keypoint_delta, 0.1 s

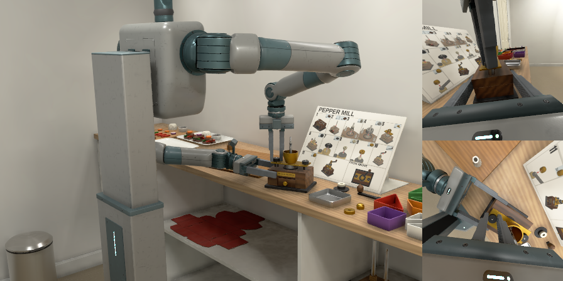R 236 498 1868, 0 100 1, 100 0 -7, 25. L 243 549 1862, 87 9 -48, -48 0 -88, 100. Base. Camera 607, -1 22 98, 100 3 0

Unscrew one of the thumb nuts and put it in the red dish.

R501501497520500479481499518 L500500501506500509495499492 B500500500
